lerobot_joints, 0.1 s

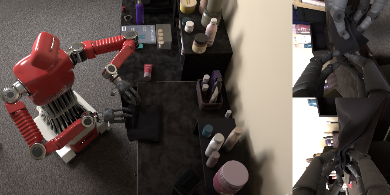R joints 82 15 -60 104 -150 38 31, 660 172 35, 57 82 -12, -6 -10 -99, 1, tips 18 -6 148, 18 10 148, -18 9 148, -18 -8 148. L joints 119 63 -85 135 -141 78 -103, 640 248 60, 90 2 -43, -43 0 -90, 7, tips 19 12 146, 18 -10 146, -18 -11 147, -18 11 147. Torso joints 135. Camera 1248 -284 1300, -39 40 -83, 72 70 0
{"right_j1.pos": 81.5, "right_j2.pos": 14.6, "right_j3.pos": -60.3, "right_j4.pos": 103.7, "right_j5.pos": -150.2, "right_j6.pos": 37.6, "right_j7.pos": 31.1, "right_grip.pos": 0, "right_thumb_x.pos": 18.1, "right_thumb_y.pos": -6.5, "right_thumb_z.pos": 147.8, "right_index_x.pos": 18.4, "right_index_y.pos": 10.1, "right_index_z.pos": 147.8, "right_middle_x.pos": -18.4, "right_middle_y.pos": 9.5, "right_middle_z.pos": 147.9, "right_ring_x.pos": -18.4, "right_ring_y.pos": -8.2, "right_ring_z.pos": 147.8, "left_j1.pos": 118.9, "left_j2.pos": 63.0, "left_j3.pos": -85.0, "left_j4.pos": 134.6, "left_j5.pos": -141.3, "left_j6.pos": 77.8, "left_j7.pos": -103.3, "left_grip.pos": 5, "left_thumb_x.pos": 18.8, "left_thumb_y.pos": 12.2, "left_thumb_z.pos": 146.0, "left_index_x.pos": 18.4, "left_index_y.pos": -10.5, "left_index_z.pos": 146.0, "left_middle_x.pos": -18.4, "left_middle_y.pos": -10.5, "left_middle_z.pos": 147.0, "left_ring_x.pos": -18.4, "left_ring_y.pos": 10.6, "left_ring_z.pos": 147.1, "t1.pos": 134.5}

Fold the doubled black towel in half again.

{"right_j1.pos": 81.5, "right_j2.pos": 14.6, "right_j3.pos": -60.3, "right_j4.pos": 103.7, "right_j5.pos": -150.3, "right_j6.pos": 37.5, "right_j7.pos": 31.1, "right_grip.pos": 0, "right_thumb_x.pos": 18.1, "right_thumb_y.pos": 21.6, "right_thumb_z.pos": 131.0, "right_index_x.pos": 18.4, "right_index_y.pos": -28.8, "right_index_z.pos": 122.9, "right_middle_x.pos": -18.4, "right_middle_y.pos": -28.6, "right_middle_z.pos": 122.9, "right_ring_x.pos": -18.4, "right_ring_y.pos": 28.8, "right_ring_z.pos": 122.9, "left_j1.pos": 119.0, "left_j2.pos": 64.2, "left_j3.pos": -84.7, "left_j4.pos": 136.1, "left_j5.pos": -140.9, "left_j6.pos": 77.9, "left_j7.pos": -103.4, "left_grip.pos": 9, "left_thumb_x.pos": 18.8, "left_thumb_y.pos": 13.2, "left_thumb_z.pos": 147.0, "left_index_x.pos": 18.4, "left_index_y.pos": -14.3, "left_index_z.pos": 146.2, "left_middle_x.pos": -18.4, "left_middle_y.pos": -13.5, "left_middle_z.pos": 147.0, "left_ring_x.pos": -18.4, "left_ring_y.pos": 13.6, "left_ring_z.pos": 147.1, "t1.pos": 134.5}
